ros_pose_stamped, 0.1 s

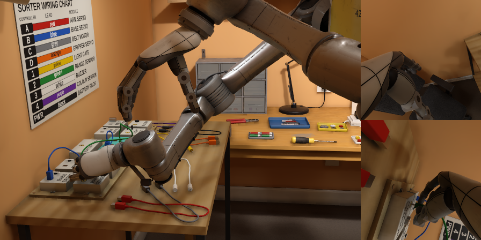R 805 -199 60, 36 -83 -42, 92 39 2, 0, tips 18 40 122, 21 61 123, 7 49 67, -11 46 60. L 638 220 337, 0 0 -100, -100 0 0, 104, tips 9 10 133, 25 -112 135, 6 -113 135, -11 -113 131. Base. Camera 757 989 545, -19 -94 -28, -98 21 -4
right_pose: {position: {x: 0.8047, y: -0.1989, z: 0.0597}, orientation: {x: 0.470, y: 0.699, z: -0.289, w: 0.454}}
right_gripper: {position: 0.0000}
right_thumb: {thumb_x: 0.0179, thumb_y: 0.0396, thumb_z: 0.1216}
right_index: {index_x: 0.0215, index_y: 0.0609, index_z: 0.1230}
right_middle: {middle_x: 0.0070, middle_y: 0.0490, middle_z: 0.0671}
right_ring: {ring_x: -0.0109, ring_y: 0.0464, ring_z: 0.0599}
left_pose: {position: {x: 0.6381, y: 0.2198, z: 0.3373}, orientation: {x: 0.707, y: -0.707, z: -0.001, w: 0.001}}
left_gripper: {position: 0.1037}
left_thumb: {thumb_x: 0.0088, thumb_y: 0.0099, thumb_z: 0.1331}
left_index: {index_x: 0.0249, index_y: -0.1125, index_z: 0.1348}
left_middle: {middle_x: 0.0065, middle_y: -0.1126, middle_z: 0.1353}
left_ring: {ring_x: -0.0114, ring_y: -0.1133, ring_z: 0.1313}
base: {forward: 0.0000, left: 0.0000, turn_left: 0.000}

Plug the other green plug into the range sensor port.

right_pose: {position: {x: 0.8043, y: -0.1994, z: 0.0590}, orientation: {x: 0.470, y: 0.700, z: -0.289, w: 0.454}}
right_gripper: {position: 0.0003}
right_thumb: {thumb_x: 0.0204, thumb_y: 0.0646, thumb_z: 0.1091}
right_index: {index_x: 0.0237, index_y: 0.0392, index_z: 0.1089}
right_middle: {middle_x: 0.0070, middle_y: 0.0492, middle_z: 0.0671}
right_ring: {ring_x: -0.0110, ring_y: 0.0463, ring_z: 0.0598}
left_pose: {position: {x: 0.6381, y: 0.2197, z: 0.3375}, orientation: {x: 0.707, y: -0.707, z: -0.001, w: 0.000}}
base: {forward: -0.0001, left: -0.0001, turn_left: 0.000}
